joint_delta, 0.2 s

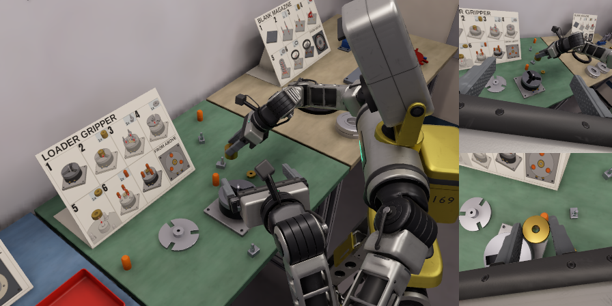R joints 56 43 -52 134 -141 105 67, 442 -165 176, 65 -2 -76, -3 -100 1, 39. L joints 42 56 17 121 -60 86 -6, 342 223 424, 37 -88 -30, -92 -40 5, 110. Torso joints 426. Base. Camera 306 822 990, 11 -76 -64, -99 -13 -1

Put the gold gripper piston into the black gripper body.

R582449383519513517597490 B500500500
